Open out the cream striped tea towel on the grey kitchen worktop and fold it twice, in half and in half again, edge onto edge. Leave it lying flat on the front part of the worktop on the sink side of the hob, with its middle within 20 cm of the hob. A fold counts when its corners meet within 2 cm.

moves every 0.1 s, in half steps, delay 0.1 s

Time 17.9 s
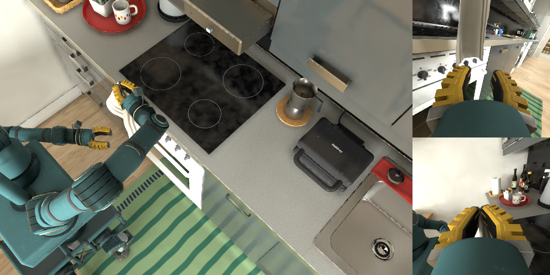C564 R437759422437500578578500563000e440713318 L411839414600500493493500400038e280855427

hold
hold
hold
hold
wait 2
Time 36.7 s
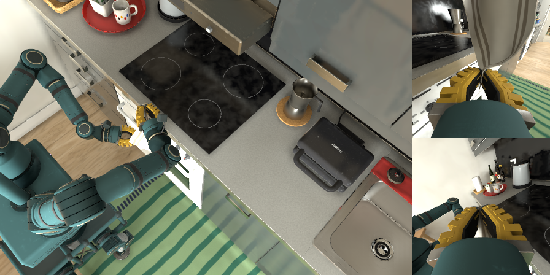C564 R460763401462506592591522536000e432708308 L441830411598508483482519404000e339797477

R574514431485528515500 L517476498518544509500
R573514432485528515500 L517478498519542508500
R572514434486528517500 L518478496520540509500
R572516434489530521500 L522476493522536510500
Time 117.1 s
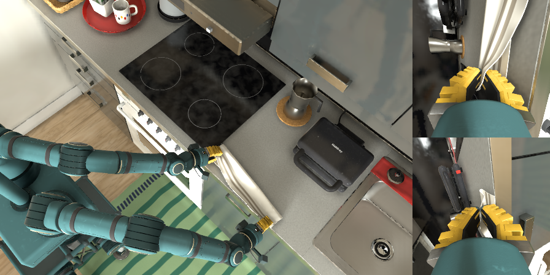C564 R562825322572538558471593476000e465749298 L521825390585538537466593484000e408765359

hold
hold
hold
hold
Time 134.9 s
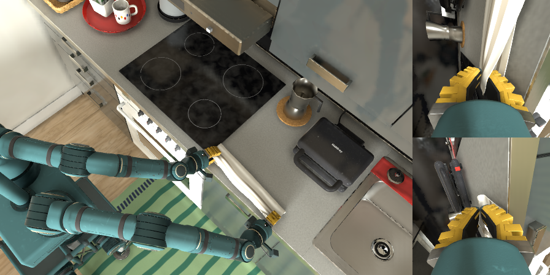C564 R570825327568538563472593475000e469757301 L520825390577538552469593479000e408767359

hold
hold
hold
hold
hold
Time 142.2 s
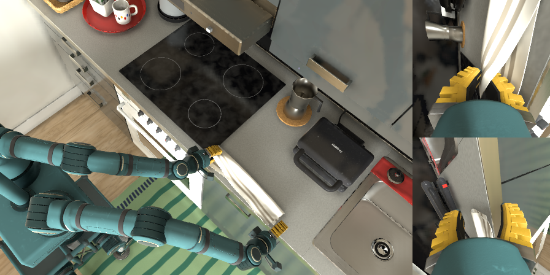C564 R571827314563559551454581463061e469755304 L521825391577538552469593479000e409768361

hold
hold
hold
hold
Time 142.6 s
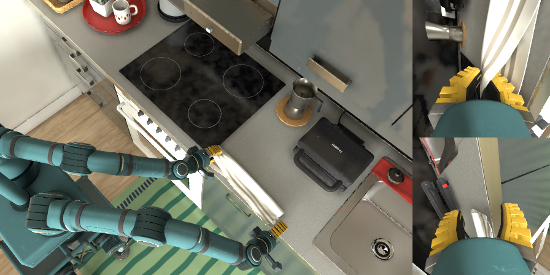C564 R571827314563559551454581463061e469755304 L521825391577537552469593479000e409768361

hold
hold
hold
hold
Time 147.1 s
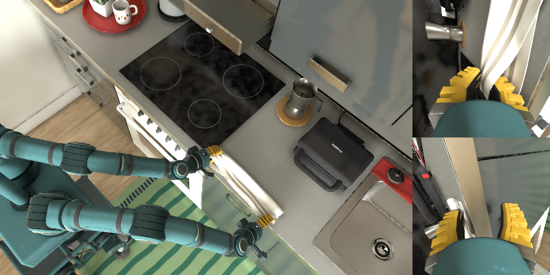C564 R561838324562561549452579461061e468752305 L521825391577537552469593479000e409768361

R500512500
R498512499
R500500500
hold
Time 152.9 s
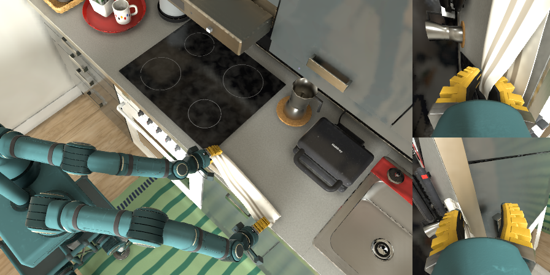C564 R558839320562561549452579462061e467750302 L521825391577537552469593479000e409768361

hold
hold
hold
hold
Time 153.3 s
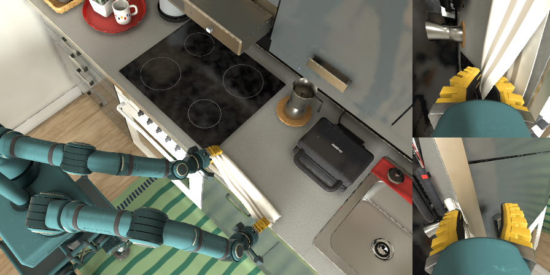C564 R558839320562561549452579462061e467750302 L521825391577537552469593479000e409768361

hold
hold
hold
hold
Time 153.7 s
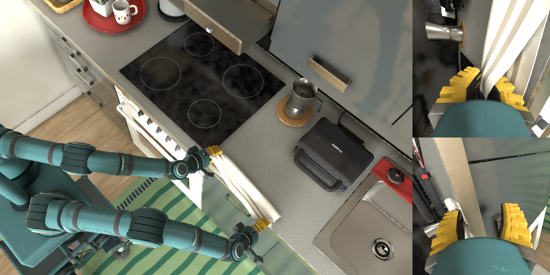C564 R558839320562561549452579462061e467750302 L521825391577537552469593479000e409768361

hold
hold
hold
hold
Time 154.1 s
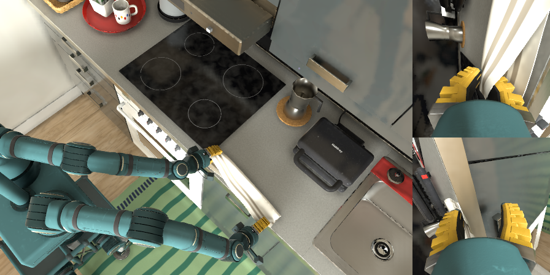C564 R558839320562561549452579462061e467750302 L521825391577537552469593479000e409768361

hold
hold
hold
hold
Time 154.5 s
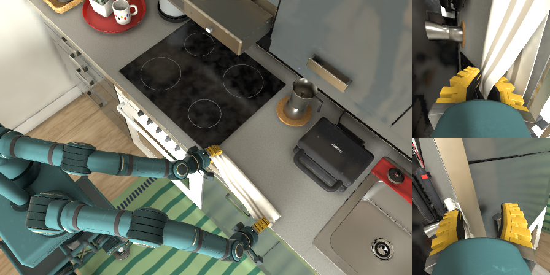C564 R558839320562561549452579462061e467750302 L521825391577537552469593479000e409768361

hold
hold
hold
hold
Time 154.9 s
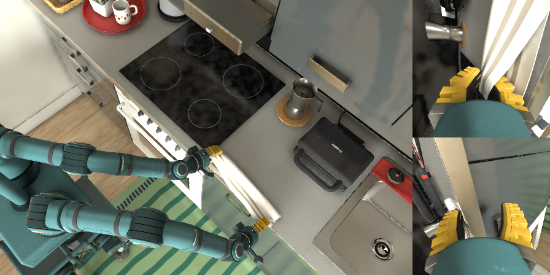C564 R558839320562561549452579462061e467750302 L521825391577537552469593479000e409768361

hold
hold
hold
hold
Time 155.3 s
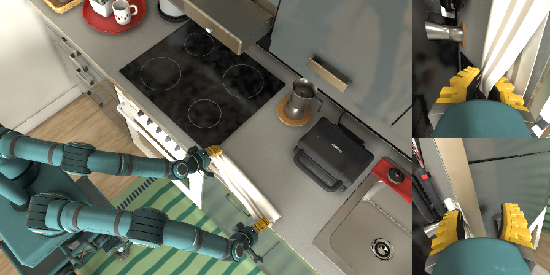C564 R558839320562561549452579462061e467750302 L521825391577537552469593479000e409768361

hold
hold
hold
hold
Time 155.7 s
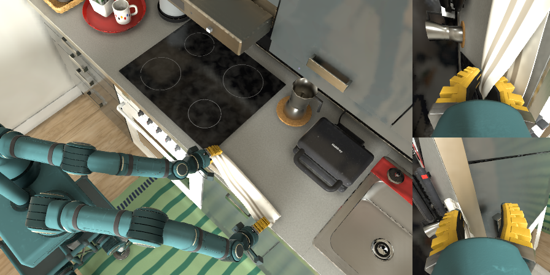C564 R558839320562561549452579462061e467750302 L521825391577537552469593479000e409768361

hold
hold
hold
hold
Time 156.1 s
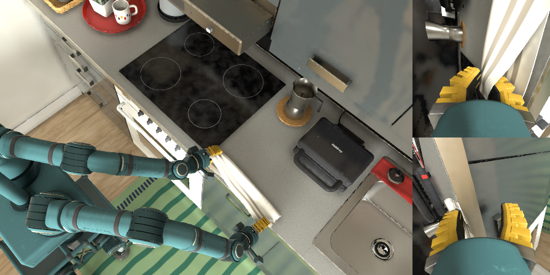C564 R558839320562561549452579462061e467750302 L521825391577537552469593479000e409768361

R504492502504500497491
R506484506508500493477
R508480506511500488500
R507482504510500485461
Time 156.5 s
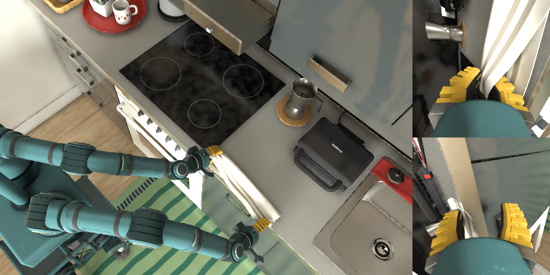C564 R559837321563559551454581464061e467750302 L521825391577537552469593479000e409768361

R505482503512500482500
R504482502515500481460
R504482502514500483476
R505482503513500484500
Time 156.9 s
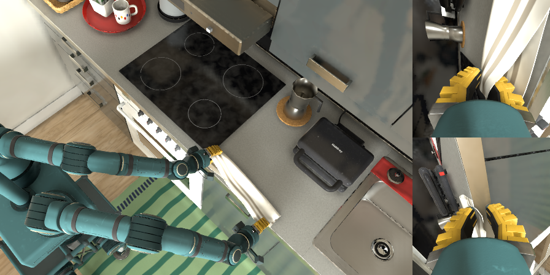C564 R560834322569546555464589471009e466751298 L521825391577537552469593479000e409768361

hold
hold
R500500500
R500498500
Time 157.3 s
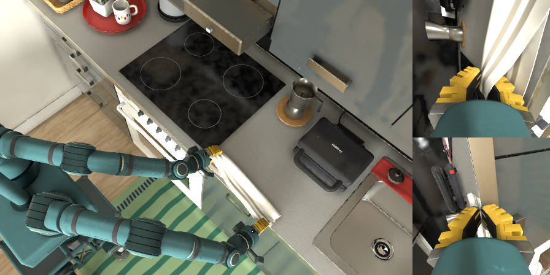C564 R560831322572538558470592476000e466752296 L521825391577537552469593479000e409768361

R500494500
R502488501 L500498500
R505476503 L502494501500502500500
R509468505 L503492499500504500500
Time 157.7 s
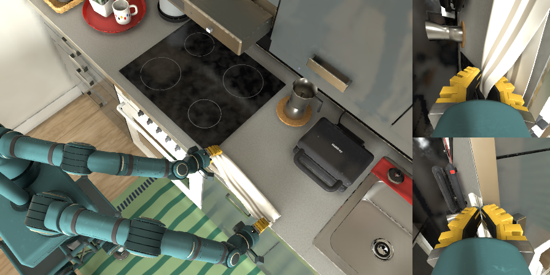C564 R560830322572538558470592476000e466751296 L521825391577537552469593479000e409768361

R518466509 L506490501500504500500
R527470512500502500500 L508488502499506502500
R538474518 L512484507499508502500
R543478525499504502500 L515482506499510502500
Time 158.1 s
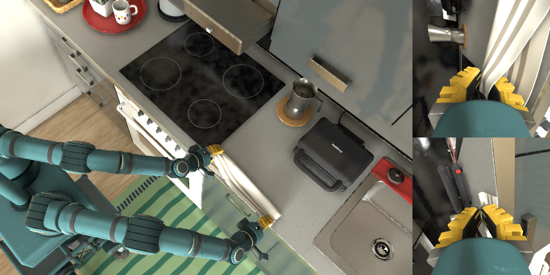C564 R564824324572538558470592477000e465749298 L522823391578538549468593480000e409766362

R547484527499504502500 L519484508500510500500
R549490531499506502500 L521488511500510500500
R549498531 L524496515500510500500
R547502535500506500500 L524500515500510500500
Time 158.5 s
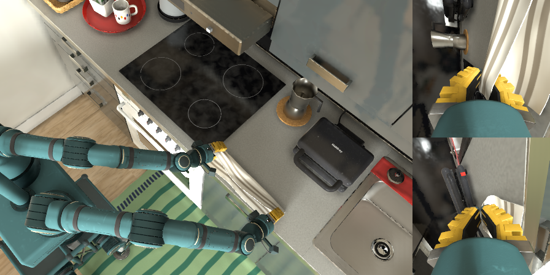C564 R573820329573539555468592477000e468753303 L525820393581538544466592482000e409766366

R545506531500506500500 L524504515501508498500
R542506532500506500500 L525504513501506498500
R531506523 L518506512501504498500
R522502519499504497500 L511502508500504500500
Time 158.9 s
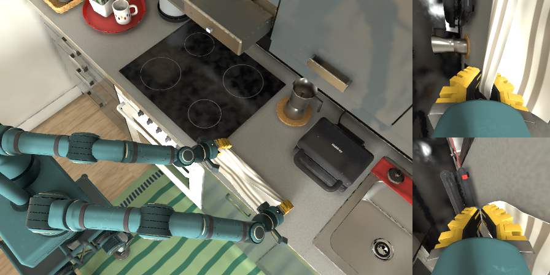C564 R583821336575540553467592478000e472761309 L530820396584538539466593484000e411770371

L505500503
R504500502500502500500
hold
hold
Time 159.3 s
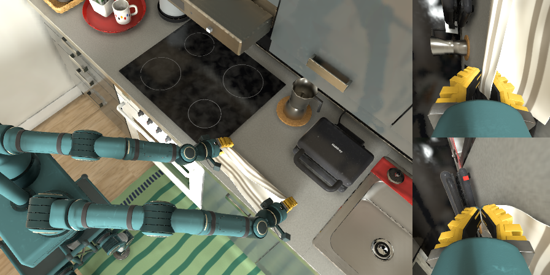C564 R585821338576539551467592478000e473763311 L532821397584538538465593485000e412771374

R500500500
hold
hold
hold
hold
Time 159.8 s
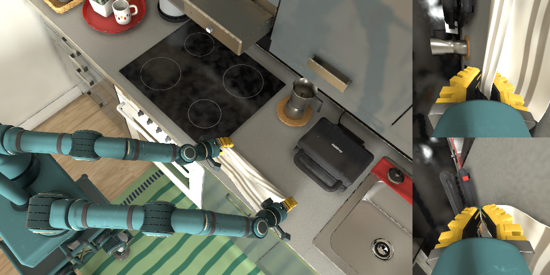C564 R585821338576539551467592478000e473763311 L532821397585538538465593485000e412771374

hold
hold
hold
hold
hold
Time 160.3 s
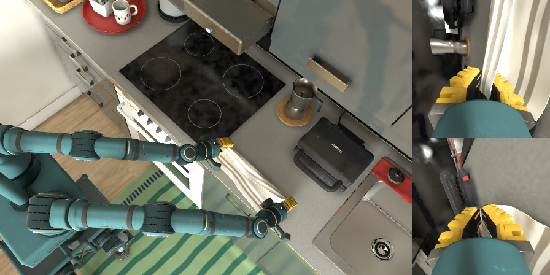C564 R585821338576539551467592478000e473763311 L532821397585538538465593485000e412771374

hold
hold
hold
hold
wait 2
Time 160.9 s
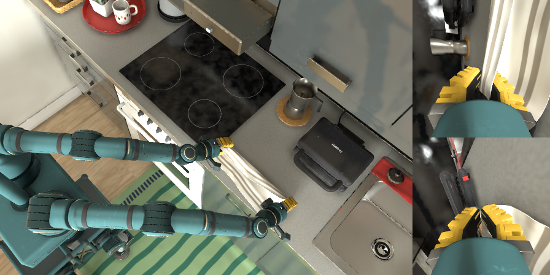C564 R585821338576539551467592478000e473763311 L532821397585538538465593485000e412771374

hold
hold
hold
hold
hold
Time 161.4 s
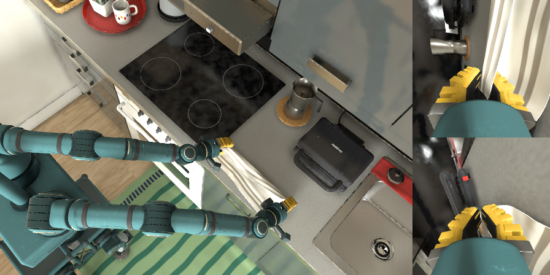C564 R585821338576539551467592478000e473763311 L532821397585538538465593485000e412771374

hold
hold
hold
hold
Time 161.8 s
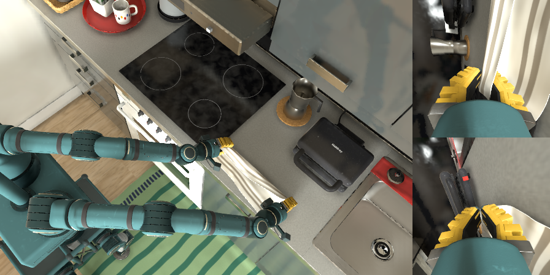C564 R585821338576539551467592478000e473763311 L532821397585538538465593485000e412771374

hold
hold
hold
hold
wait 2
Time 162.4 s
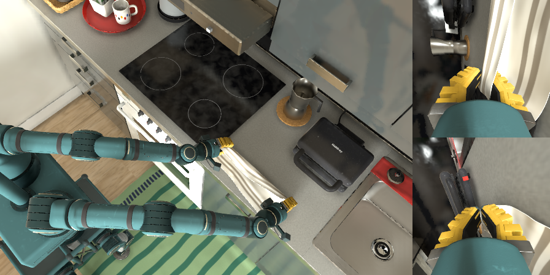C564 R585821338576539551467592478000e473763311 L532821397585538538465593485000e412771374

hold
hold
hold
hold
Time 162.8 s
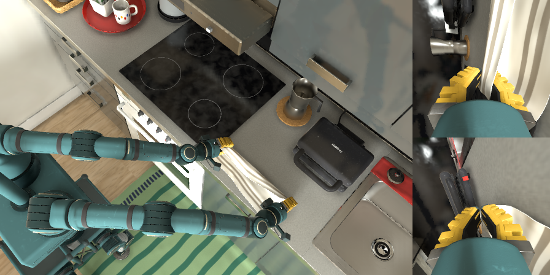C564 R585821338576539551467592478000e473763311 L532821397585538538465593485000e412771374

hold
hold
hold
hold
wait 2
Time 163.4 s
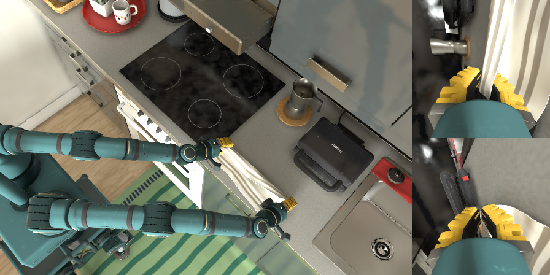C564 R585821338576539551467592478000e473763311 L532821397585538538465593485000e412771374

hold
hold
hold
hold
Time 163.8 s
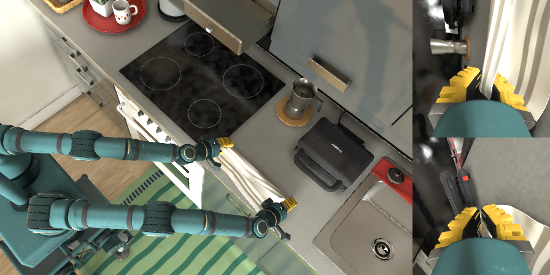C564 R585821338576539551467592478000e473763311 L532821397585538538465593485000e412771374

hold
hold
hold
hold
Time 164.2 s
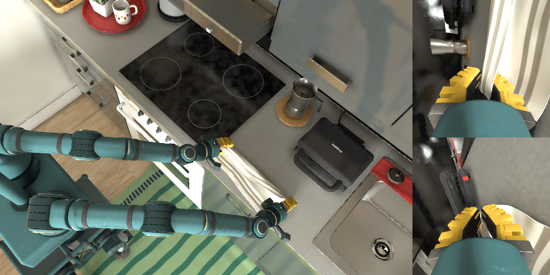C564 R585821338576539551467592478000e473763311 L532821397585538538465593485000e412771374

hold
hold
hold
hold
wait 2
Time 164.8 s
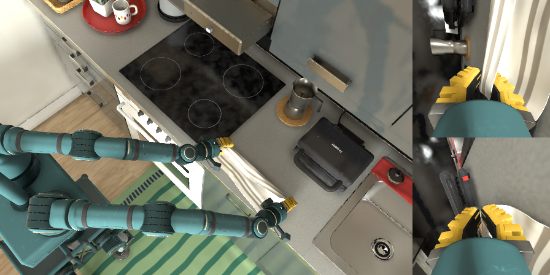C564 R585821338576539551467592478000e473763311 L532821397585538538465593485000e412771374

hold
hold
hold
hold
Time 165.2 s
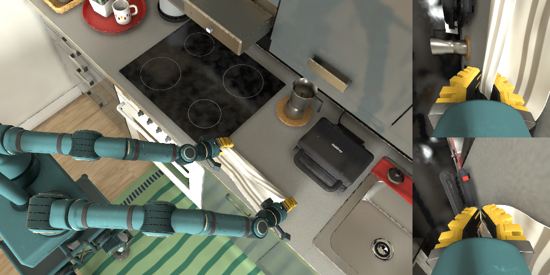C564 R585821338576539551467592478000e473763311 L532821397585538538465593485000e412771374

hold
hold
hold
hold
hold
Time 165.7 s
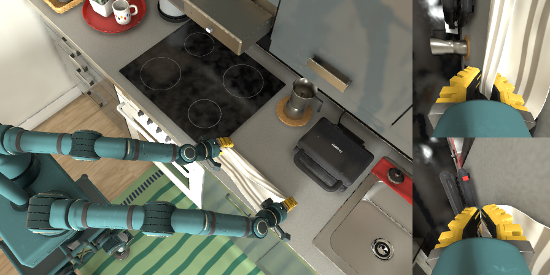C564 R585821338576539551467592478000e473763311 L532821397585538538465593485000e412771374

hold
hold
hold
hold
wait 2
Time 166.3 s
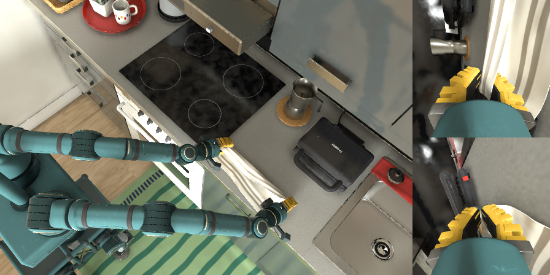C564 R585821338576539551467592478000e473763311 L532821397585538538465593485000e412771374

hold
hold
hold
hold
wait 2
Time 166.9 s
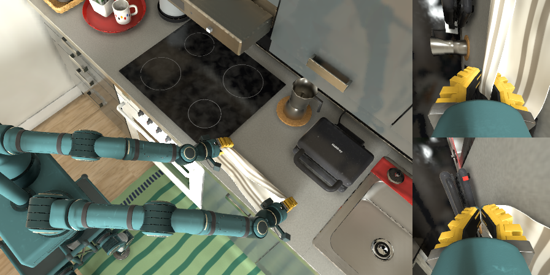C564 R585821338576539551467592478000e473763311 L532821397585538538465593485000e412771374

hold
hold
hold
hold
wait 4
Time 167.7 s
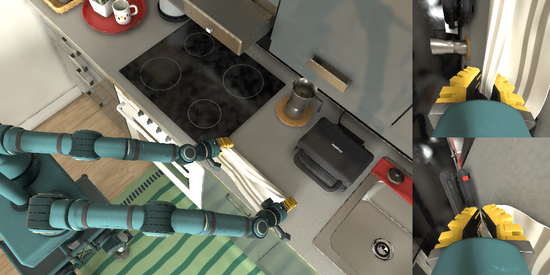C564 R585821338576539551467592478000e473763311 L532821397585538538465593485000e412771374

hold
hold
hold
hold
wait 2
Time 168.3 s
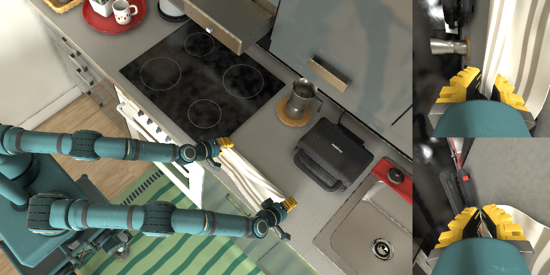C564 R585821338576539551467592478000e473763311 L532821397585538538465593485000e412771374

hold
hold
hold
hold
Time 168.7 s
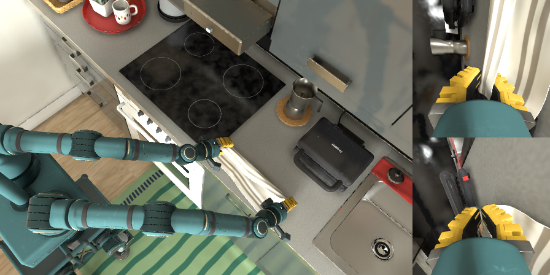C564 R585821338576539551467592478000e473763311 L532821397585538538465593485000e412771374

hold
hold
hold
hold
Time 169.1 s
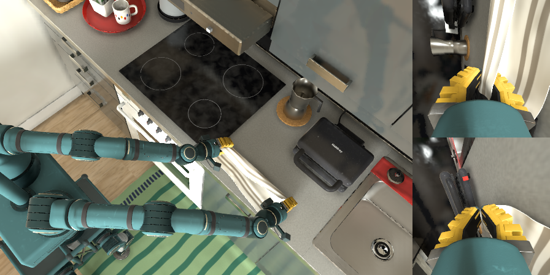C564 R585821338576539551467592478000e473763311 L532821397585538538465593485000e412771374

hold
hold
hold
hold
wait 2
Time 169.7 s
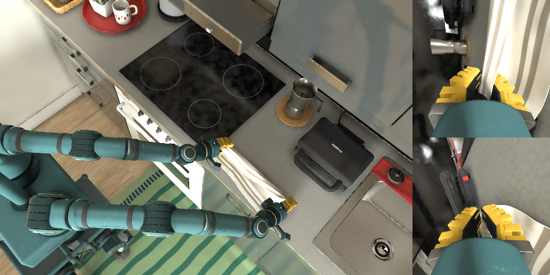C564 R585821338576539551467592478000e473763311 L532821397585538538465593485000e412771374

hold
hold
hold
hold
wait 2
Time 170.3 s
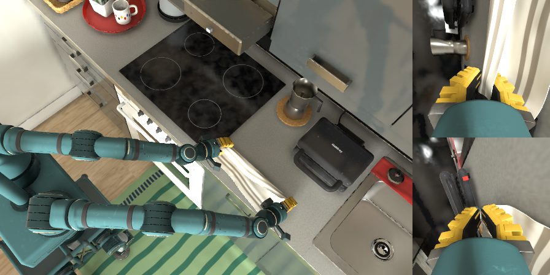C564 R585821338576539551467592478000e473763311 L532821397585538538465593485000e412771374

R496500495500498500500 L498500499500498500500
R488498489501496498500 L495500497500496500500
R480498478501494498500 L492500494501492498500
R472498471501492498500 L491500491501490498500
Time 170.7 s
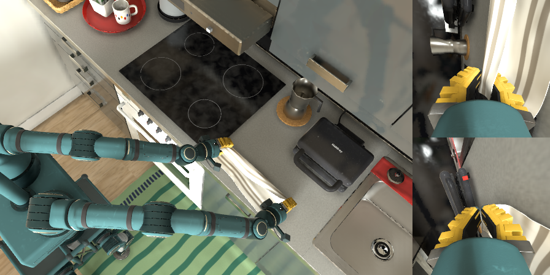C564 R584821337576539552468592478000e473763310 L532821397584538539465593484000e412771373

R470500468501490498500 L490504490500490500500
R469504470501490498500 L488506489499490502500
R470510470500490500500 L488510489500488500500
R473514474502490501500 L490512490500490500500
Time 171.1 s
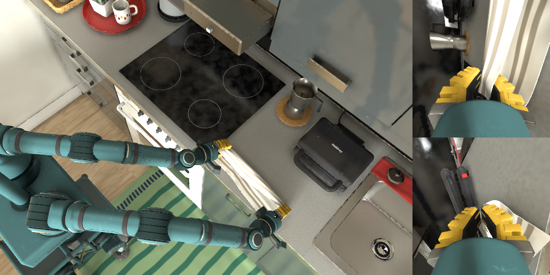C564 R578821331573538557470593477000e471759305 L529822395581538545467593482000e412771371

R477516476500490500500 L493516492500490500500
R478514477500492500500 L492514494500492500500
R484510483500494500500 L494512494500494500500
R490508490500496500500 L496504495500496500500
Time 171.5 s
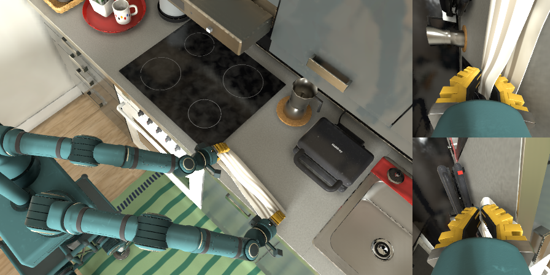C564 R573824326569538562472593475000e470759301 L528824393578538550468593480000e412773369

R494506494
L500502500500498500500
L500500500
hold
